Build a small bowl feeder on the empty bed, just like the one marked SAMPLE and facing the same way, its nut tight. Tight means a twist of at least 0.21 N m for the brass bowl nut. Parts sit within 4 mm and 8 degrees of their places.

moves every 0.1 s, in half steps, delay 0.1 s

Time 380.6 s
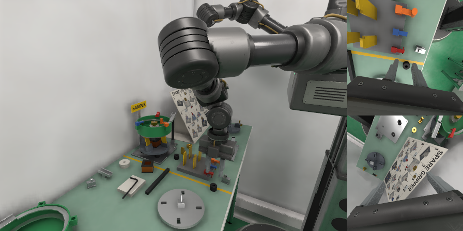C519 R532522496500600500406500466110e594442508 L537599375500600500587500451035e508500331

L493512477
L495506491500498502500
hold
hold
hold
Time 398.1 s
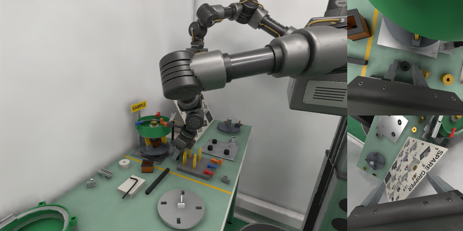C519 R531522496500600500406500466110e593442508 L505609422467593518547500588037e505512360

hold
hold
hold
hold
L502486502e497484506
L506464503500502500500
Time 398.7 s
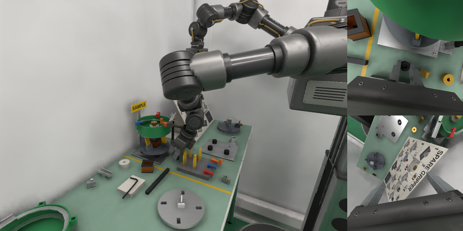C519 R531522496500600500406500466110e593442508 L505608422467593518547500588023e505511360

L522442513500506498500
L549436527499514496500
L577442542499524496500
L596460551497534496500e506472575
L610480555497542496500
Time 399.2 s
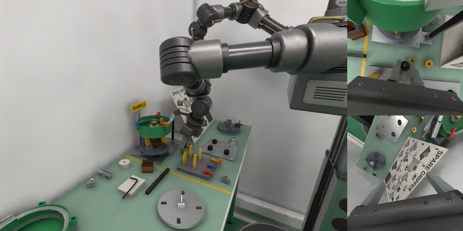C519 R531522496500600500406500466110e593442508 L518595429473594522560499580023e504503369

L614492555497548496500
L618502552499550496500
L620504550500554498500
L623504545502558498500e528522576
L624504541504560501500e532520577
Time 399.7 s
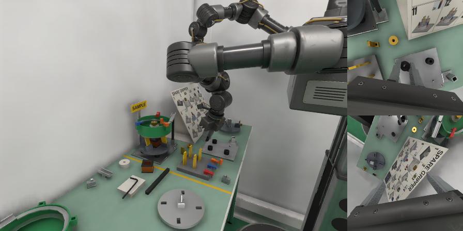C519 R531522496500600500406500466110e593442508 L547594443486594530589498546023e509506390

L617510530504558503500
L604518520506550503500
L586524509504540503500
L560524504504528503500
L538520501502518502500
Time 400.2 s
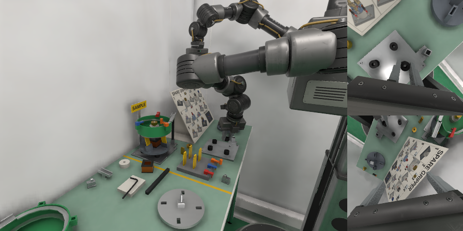C519 R532522496500600500406500466110e593442508 L570599448497593536600500508023e517514403

L524516499502512500500
L514510500
L506506499
hold
hold
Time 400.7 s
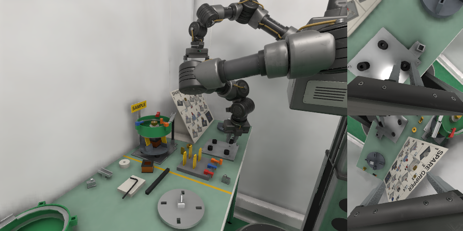C519 R531522496500600500406500466110e593442508 L574601448499593537600500503023e518518403

hold
L498508500
L498518500
L498524500
L500522500
L500520500
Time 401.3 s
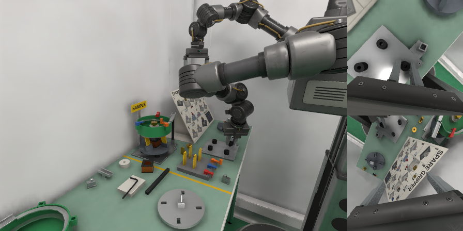C519 R531522496500600500406500466110e593442508 L574605448499593538600500503023e518522401

L500520498
L500518498
hold
hold
L500506498500500500515
L500506498500500500512
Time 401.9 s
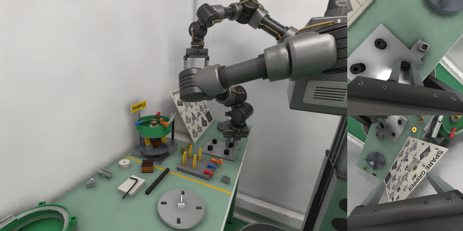C519 R532522496500600500406500466110e593442508 L574607448499592538600500503023e518524400

hold
hold
L502498500
L500478498
L495452491498502502500e495444526
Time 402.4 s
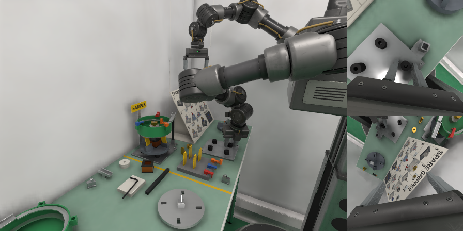C519 R531522496500600500406500466110e593442508 L574607448499593538600500503035e518523400

L480438465491506505500e489418523
L462440434485508510500e485410510
L444446408478510513500e476410487
L433454394476512515500e476414471
L428464392474514515500e475408462
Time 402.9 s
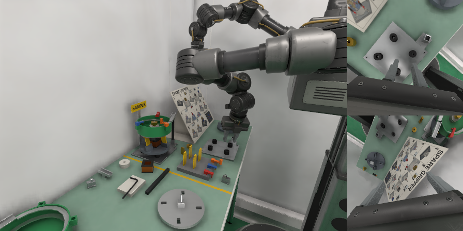C519 R532522496500600500406500466110e594442508 L564592432494596526600508496035e513502400

L424470391472516514500e474412454
L419476396470516514500
L414480400470514514500
L405488407470514514500
L398494414470516514500
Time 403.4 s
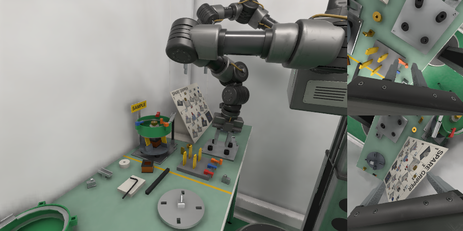C519 R532522496500600500406500466110e593442508 L544586406484599504597516480035e507487383

L391502421468516512500
L390506429468516512500
L385512438468514512500e493494447
L384516448470514510500e497500463
L383522456471514508500e497506475
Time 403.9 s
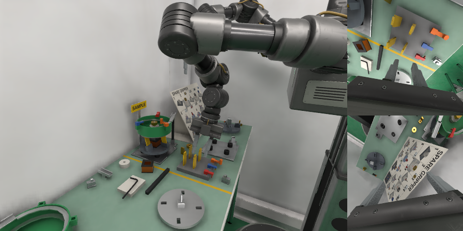C519 R531522496500600500406500466110e594442508 L520588390476596483592517464035e504485366

L384528462471514508500
L391534469473512508500
L402536477477512507500
L424534482483510506500
L445528487487506504500
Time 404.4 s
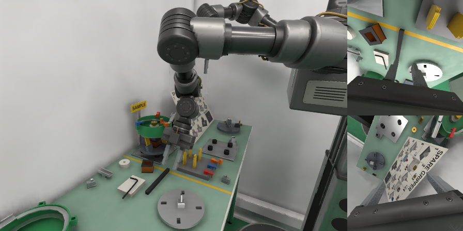C519 R531522496500600500406500466110e593442508 L493595381469588465587512451035e504491366

L467520492494504503500
L478512495496502503500
L490506499
hold
L500500502
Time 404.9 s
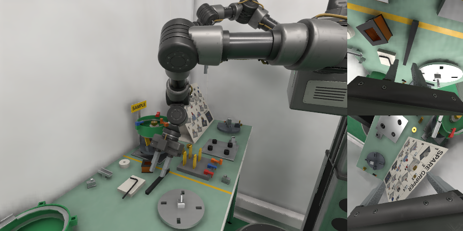C519 R531522496500600500406500466110e593442508 L487599380466586462585511449035e504494368

hold
L500500500
L498510498500500500495
L495526493
L495536493
L497536496
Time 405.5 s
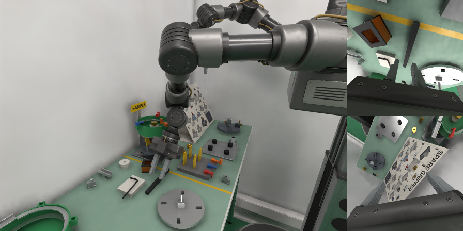C519 R531522496500600500406500466110e593442508 L486604379466586461585510449030e504497367

L498528500
L498520500
L500512500
L500506500
hold
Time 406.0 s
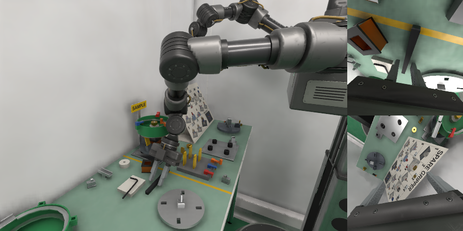C519 R531522496500600500406500466110e593442508 L485608379466586462585511449030e504501368

hold
L500500500500500500470
hold
hold
hold
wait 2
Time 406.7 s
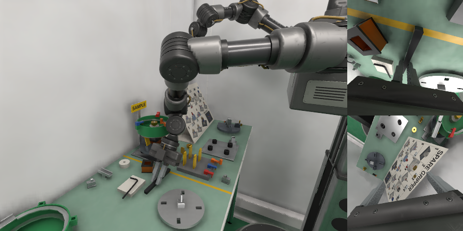C519 R531522496500600500406500466110e593442508 L485608379466586461585511449011e504501368

L500486500
L500462498
L503430504502500498500
L510404519506500497500
L515388536512498498500
L522386549515498496500e506410485
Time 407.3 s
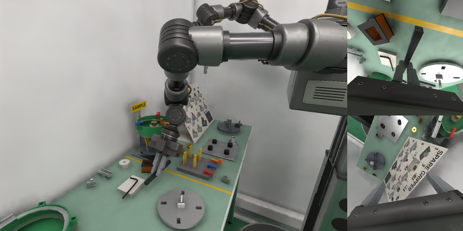C519 R531522496500600500406500466110e593442508 L487591382467588466585512449011e504488363

L527388558519498494500e514398498
L532390567521498493500e519398496
L540406582528496490500e519420496
L554436598534494488500
L566466610538494487500
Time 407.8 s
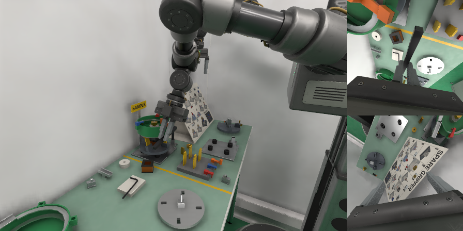C519 R532522496500600500406500466110e593442508 L494568398472594481587516454011e507468362

L576488613542494485500
L582498612545494484500
L587500608545494482500
L595500603545494480500
L602498598547494480500
